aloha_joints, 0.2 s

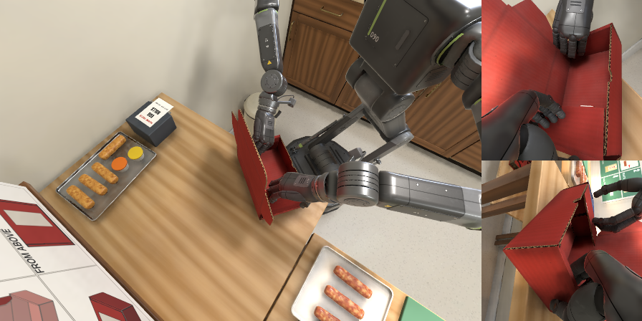R joints 95 11 -122 92 32 -25 29, 520 84 895, 59 -2 -81, 5 100 2, 4, tips 16 35 124, 23 54 125, 5 55 124, -12 55 122, -27 55 109. L joints 71 66 -73 101 88 -56 -24, 487 298 948, 6 12 -99, -60 79 7, 58, tips 15 -12 124, 21 -84 125, 4 -86 125, -12 -83 121, -28 -85 109. Torso joints 322. Base. Camera 682 444 1539, -15 -45 -88, -94 34 -1
[1.240, 1.150, -1.278, 1.756, 1.533, -0.985, -0.411, 0.60, 0.015, -0.012, 0.124, 0.021, -0.084, 0.125, 0.004, -0.086, 0.125, -0.012, -0.083, 0.121, -0.028, -0.085, 0.109, 1.664, 0.199, -2.121, 1.607, 0.552, -0.439, 0.512, 0.04, 0.016, 0.035, 0.124, 0.023, 0.054, 0.125, 0.005, 0.055, 0.124, -0.012, 0.055, 0.122, -0.027, 0.055, 0.109, 0.322, 0.000, 0.000, 0.000]

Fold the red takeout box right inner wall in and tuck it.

[1.204, 1.148, -1.243, 1.687, 1.701, -0.981, -0.789, 0.45, 0.015, -0.023, 0.123, 0.021, -0.078, 0.125, 0.004, -0.083, 0.125, -0.012, -0.083, 0.121, -0.028, -0.085, 0.109, 1.660, 0.200, -2.118, 1.606, 0.548, -0.440, 0.514, 0.00, 0.019, 0.064, 0.111, 0.020, 0.038, 0.117, 0.004, 0.049, 0.121, -0.012, 0.048, 0.119, -0.027, 0.054, 0.109, 0.322, 0.000, 0.000, 0.000]
